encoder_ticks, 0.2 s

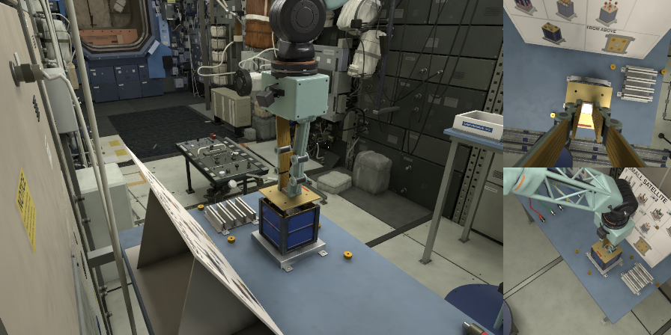R joints 18 46 86 0 49 -18, 864 -276 988, 0 0 -100, 0 -100 0, 24. Torso joints 152. Camera 1262 250 1327, -45 -79 -42, -87 50 -1
2257,2567,3023,2048,2603,1841,24,152

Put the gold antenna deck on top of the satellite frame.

2256,2568,3022,2047,2602,1842,13,152
